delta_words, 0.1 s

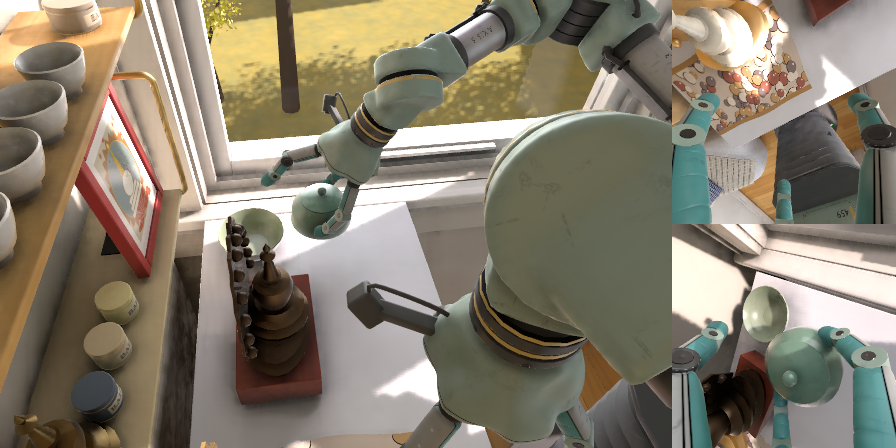R -32 497 513, -52 85 2, 85 52 -5, 103, tips 0 -74 147, 47 22 150, -48 22 149. L 105 372 134, 0 100 0, -14 0 99, 142, tips 0 82 147, 71 -41 147, -71 -41 147. Camera 623, 1 73 68, 100 -1 0

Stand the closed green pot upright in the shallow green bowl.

R left 50 up 2 away 13 ccw 7 close 15t500500500i478496498m522496498 L right 0 tipaway 0
